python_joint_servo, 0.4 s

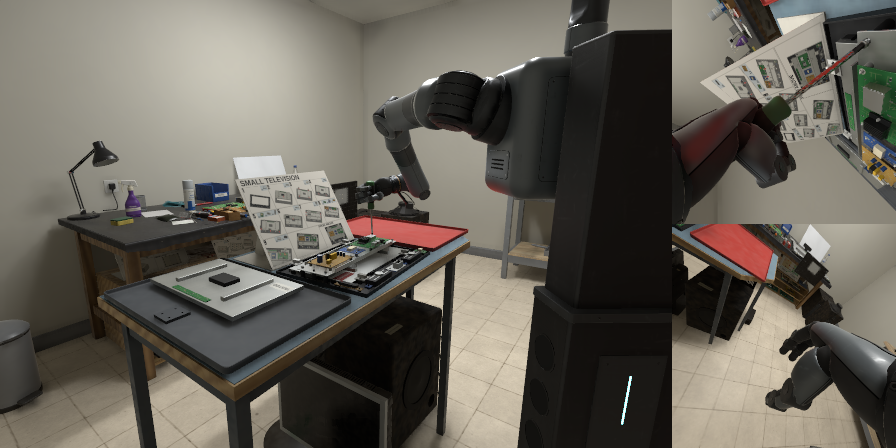R joints -36 105 3 84 -26 44 103, 469 -516 184, 0 0 -100, 84 54 0, 63, tips 16 7 123, 27 86 125, 6 86 125, -16 86 121. L joints 85 39 -121 69 74 -115 59, 545 390 178, -80 58 -13, -60 -79 15, 0, tips 23 -35 95, 24 -40 69, 6 -40 67, -13 -37 60. Torso joints 738. Base. Camera -683 453 370, 98 1 -22, 1 -100 -1
right.servo_j([-0.621, 1.832, 0.053, 1.459, -0.462, 0.769, 1.793])
right.gripper.move(0.063)
right.move_thumb(0.016, 0.007, 0.123)
right.move_index(0.027, 0.086, 0.125)
right.move_middle(0.006, 0.086, 0.125)
right.move_ring(-0.016, 0.086, 0.121)
left.servo_j([1.488, 0.672, -2.118, 1.207, 1.295, -2.011, 1.031])
left.gripper.move(0.000)
left.move_thumb(0.023, -0.035, 0.095)
left.move_index(0.024, -0.040, 0.069)
left.move_middle(0.006, -0.040, 0.067)
left.move_ring(-0.013, -0.037, 0.060)
torso.move(0.738)
base.move(0.000, 0.000, 0.000)

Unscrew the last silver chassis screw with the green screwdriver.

right.servo_j([-0.627, 1.838, 0.055, 1.462, -0.454, 0.766, 1.789])
right.gripper.move(0.062)
right.move_thumb(0.017, 0.008, 0.123)
right.move_index(0.027, 0.085, 0.125)
right.move_middle(0.006, 0.087, 0.125)
left.servo_j([1.519, 0.457, -2.360, 0.877, 1.730, -2.012, 1.005])
left.move_thumb(0.023, -0.036, 0.094)
left.move_index(0.024, -0.041, 0.066)
left.move_middle(0.006, -0.041, 0.062)
left.move_ring(-0.013, -0.038, 0.058)
